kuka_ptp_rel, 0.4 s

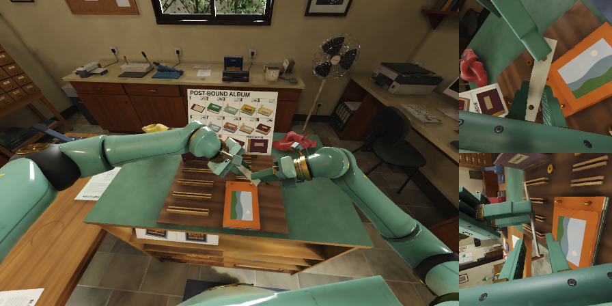R joints 13 42 -16 124 -121 77 12, 396 -134 162, 25 81 -54, 15 -58 -80, 31. L joints 81 17 -92 95 -112 55 -92, 444 -97 151, 6 -62 -78, -44 69 -58, 21. Torso joints 407. Base. Head -7 46. Camera 124 -10 570, 69 -8 -72, -12 -99 0

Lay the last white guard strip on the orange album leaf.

R: PTP_REL {A1 1.17, A2 4.22, A3 2.59, A4 -2.77, A5 6.94, A6 1.20, A7 -10.58}
L: PTP_REL {A1 0.99, A2 -1.62, A3 -1.63, A4 -0.30, A5 -3.68, A6 3.06, A7 8.82}
L: GRIP(0.0)
